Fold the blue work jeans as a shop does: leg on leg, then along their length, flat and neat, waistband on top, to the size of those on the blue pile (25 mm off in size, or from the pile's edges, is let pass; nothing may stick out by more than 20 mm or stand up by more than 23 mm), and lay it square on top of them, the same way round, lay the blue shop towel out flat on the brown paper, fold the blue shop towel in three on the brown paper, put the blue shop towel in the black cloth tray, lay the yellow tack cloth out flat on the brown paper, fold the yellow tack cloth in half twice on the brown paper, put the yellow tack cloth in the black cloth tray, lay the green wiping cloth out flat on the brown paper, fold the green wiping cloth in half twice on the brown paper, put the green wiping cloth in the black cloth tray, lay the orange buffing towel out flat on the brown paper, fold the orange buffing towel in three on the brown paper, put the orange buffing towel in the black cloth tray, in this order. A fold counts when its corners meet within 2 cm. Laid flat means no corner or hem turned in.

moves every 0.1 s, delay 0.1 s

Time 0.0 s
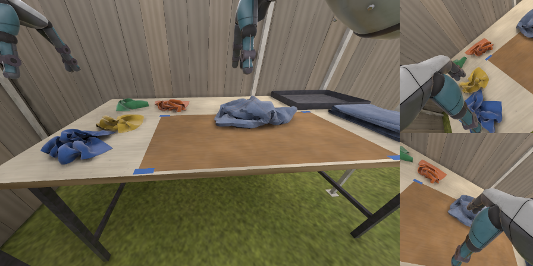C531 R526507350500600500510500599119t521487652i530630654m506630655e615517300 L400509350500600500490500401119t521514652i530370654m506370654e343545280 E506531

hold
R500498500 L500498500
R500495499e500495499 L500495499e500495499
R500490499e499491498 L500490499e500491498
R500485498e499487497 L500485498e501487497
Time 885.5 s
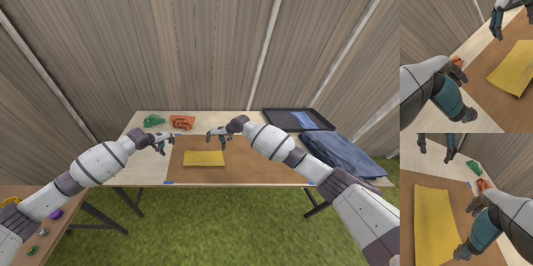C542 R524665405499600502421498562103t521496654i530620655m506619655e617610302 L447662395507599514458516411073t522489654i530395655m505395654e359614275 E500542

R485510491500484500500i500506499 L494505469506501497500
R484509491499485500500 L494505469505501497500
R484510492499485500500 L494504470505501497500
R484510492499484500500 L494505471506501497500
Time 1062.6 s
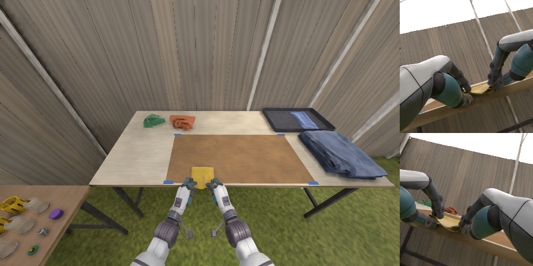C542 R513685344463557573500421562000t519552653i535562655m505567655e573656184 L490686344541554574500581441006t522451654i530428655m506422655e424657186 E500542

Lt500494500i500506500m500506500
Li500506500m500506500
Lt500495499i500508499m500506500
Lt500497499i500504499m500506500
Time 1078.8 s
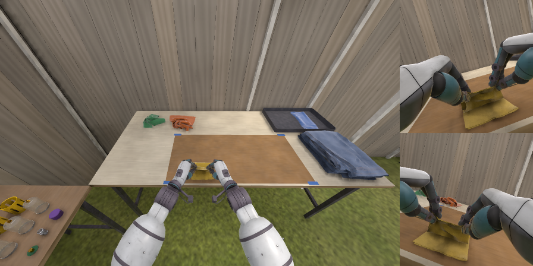C542 R514672365463576554501442582000t521553653i536563655m505566655e580661209 L490672365541574553500558418000t517447653i526432656m505432655e416662213 E500542

R502484518490500500500e514498537 L500484517490500500500e485497538
R502485517490500500500 L499485517490500500500
R501485518489500500500 L498485518489500501500
R501487519488500499500 L498487520488501501500
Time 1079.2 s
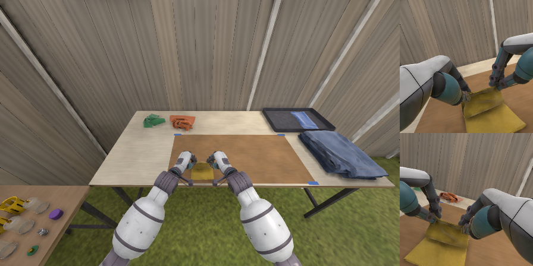C542 R515666372463583542501455589000t521553653i536564655m505566655e585661224 L490666373541582541500545411000t517447653i526432656m505432655e411661229 E500542

R502487520488500499500 L498488521488501500500
R502487520489499500500 L498488520489500500500
R502487520489499500500 L498487520489500501500
R502487520489500500500 L499487520489500501500
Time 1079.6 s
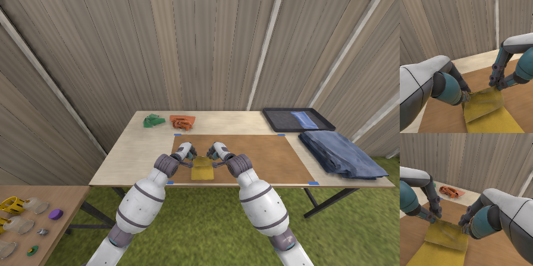C542 R515661380463589527500471596000t521553653i536564655m505566655e587659242 L491661380541587526500529404000t517447653i526432656m505432655e409659246 E500542

R501491521490500500500 L498492521490500500500
R501498522491500500500 L498498523491500500500
R501501523492500500500 L498500524492500501500
R501500524492500500500 L499500524492500501500
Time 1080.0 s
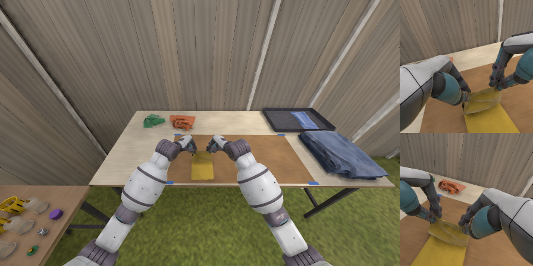C542 R515658388462592514501485599000t521553653i536564655m505566655e585656258 L491659389541590513499515401000t517447653i526432656m505432655e411655262 E500542

R501500524492500500500 L499500524492500500500
R501501522493500499500 L498500522493500500500
R501501513496500499500 L498500513
L499500505
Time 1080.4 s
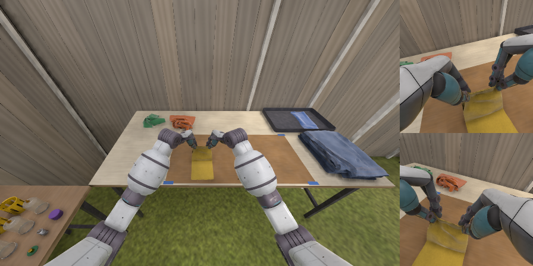C542 R515659397463593504501496600000t521554653i536564655m505566655e582652271 L491659398541591503499504400000t517447653i526432656m505432655e414651274 E500542

R501500499500500500500
L499499499
hold
hold
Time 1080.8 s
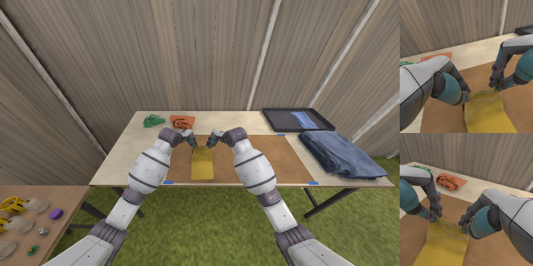C542 R515659398463593503501496600000t521554653i536564655m505566655e582652273 L491659398541591503499504400000t517447653i526432656m505432655e415651276 E500542

R501498495502500500500 L498499495501500500500
R501494488504500500500 L498495488503500500500
R501493484505500500500 L498493484505500500500
R501494483505500500500 L498493484505500500500
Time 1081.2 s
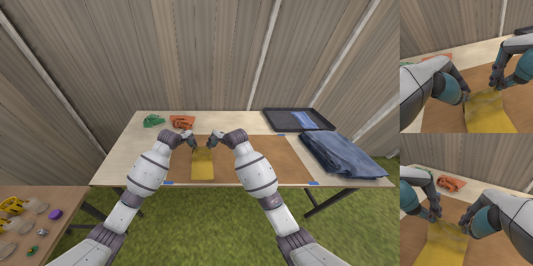C542 R515657394463593507501493600000t521554653i536564655m505566655e583653270 L491657395541591506499507400000t517447653i526432656m505432655e414652273 E500542

R501498484505500500500 L498499484505500500500
R501502485506500500500 L498502485506500500500
R501504484506500500500 L499504484507500501500
R501503483507500500500 L499504483507500501500
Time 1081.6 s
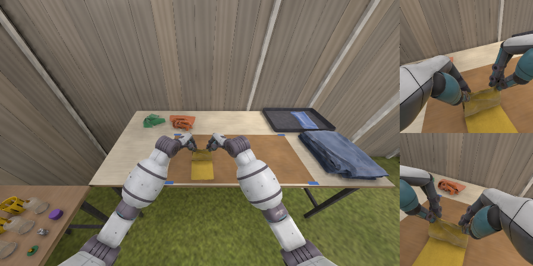C542 R515656388463592515501484599000t521553653i536564655m505566655e585655261 L490656388541590514499515401000t517447653i526432656m505432655e412654264 E500542

R501504483507500500500 L499504483507500500500
R501505483507499500500 L498506484507500500500
R501507485507499500500 L498508485507500500500
R501509486508500500500 L499510486508500500500
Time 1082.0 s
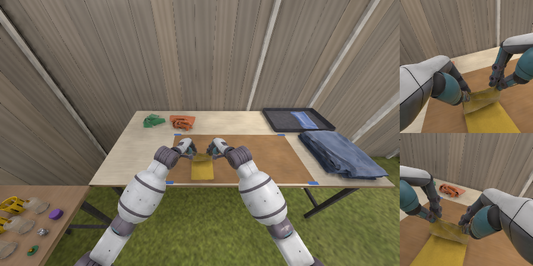C542 R514658381463590524500474597000t521553653i536564655m505566655e586658250 L490658382541588523499526403000t517447653i526432656m505432655e410657254 E500542

R501510486508500500500 L499510486508500500500
R501510485508500500500 L498510485508500500500
R501511485508500500500 L498510485508500500500
R501512486509500500500 L499512487509500500500
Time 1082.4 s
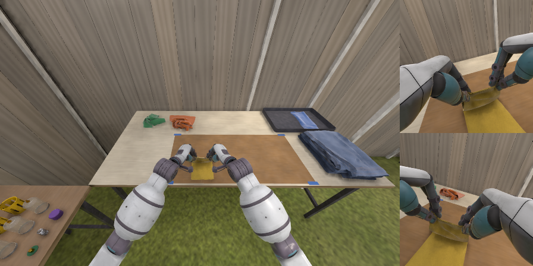C542 R514662375463586534500463593000t521553653i536564655m505566655e587660237 L490662376541585533499536407000t517447653i526432656m505432655e409659241 E500542

R502512487509500500500 L499513488509500500500
R502513488509500500500 L499514488509500500500
R501514489509500500500 L499514489510500500500
R501515489509500500500 L498515489510500500500
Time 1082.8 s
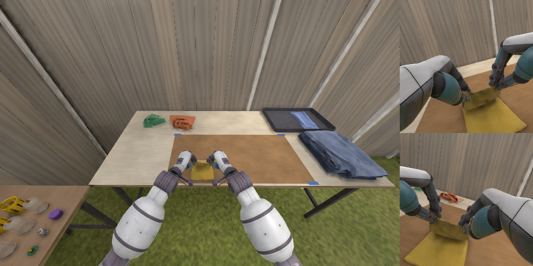C542 R514667370463581545500452588000t521553653i536564655m505566655e586661224 L490667371541580544499548412000t517447653i526432656m505433655e410661229 E500542

R501515490510500500500 L498515490509500500500
R501516491509500500500 L498516491509500501500
R501516492509500500500 L498517492509500501500
R501516493508500500500 L499516493508500500500
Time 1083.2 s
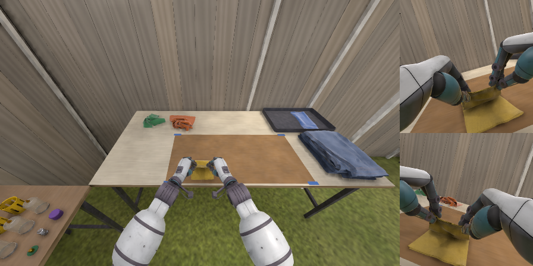C542 R514672367463575555500441580000t521553653i536564655m505566655e582661213 L490673367541574554499560420000t517447653i526433656m505433655e414661217 E500542

R501510495505500500500 L499511496
L499504500502500500500
hold
hold
